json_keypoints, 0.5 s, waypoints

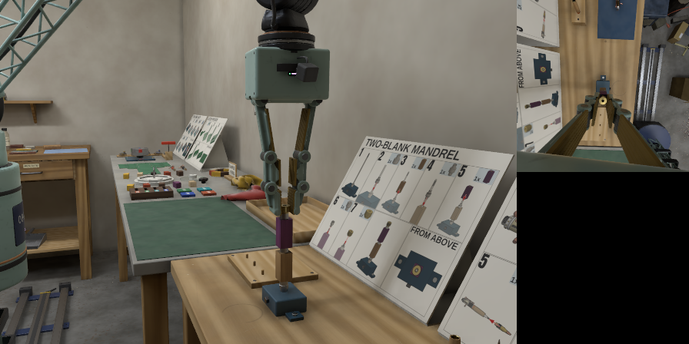R 668 -781 188, 0 -1 -100, -100 9 0, 18. Camera 394 -1458 346, 32 94 -15, 95 -32 0
{"arm": {"points": [668.3, -780.4, 307.7, 686.8, -782.7, 187.7, 649.0, -779.4, 187.8]}}

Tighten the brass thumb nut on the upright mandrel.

{"arm": {"points": [668.4, -780.5, 312.7, 699.8, -783.8, 192.6, 635.8, -778.3, 192.8]}}
